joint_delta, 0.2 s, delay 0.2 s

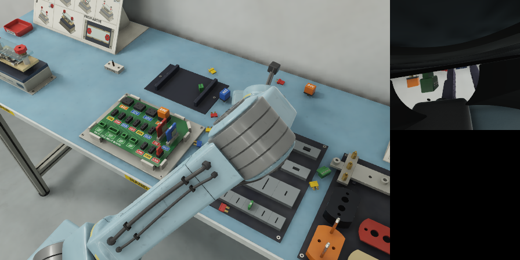R joints 43 51 46 100 44 -5 94, 715 -69 11, 73 26 -64, -34 94 -1, 26. Torso joints 424. Camera 12 -327 703, 55 39 -74, 53 -84 -5

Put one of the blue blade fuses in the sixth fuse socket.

R497499498501500505499474
